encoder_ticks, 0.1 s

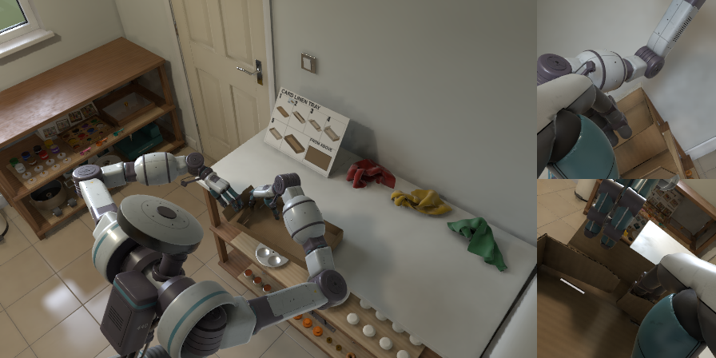R joints 98 16 -63 92 83 -75 -31, 688 177 820, 1 2 -100, -12 99 2, 119, tips 22 -11 151, 30 130 154, 6 131 154. L joints 73 80 -49 113 148 -53 -83, 577 266 862, 6 -54 -84, -10 83 -54, 59, tips 21 -17 153, 30 -96 155, 6 -96 154. Torso joints 306. Base. Camera -144 -809 2293, 47 53 -71, 71 -70 -6
3164,2231,1333,3100,2988,1195,1698,119,22,-11,151,30,130,154,6,131,154,2876,2958,1494,3335,3735,1445,1108,59,21,-17,153,30,-96,155,6,-96,154,306,0,0,2048

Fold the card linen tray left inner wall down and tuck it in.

3168,2223,1317,3086,2978,1183,1705,106,21,-7,152,30,129,154,4,130,155,2907,2947,1488,3350,3670,1446,1182,43,21,-22,153,30,-96,155,6,-97,154,306,0,0,2048
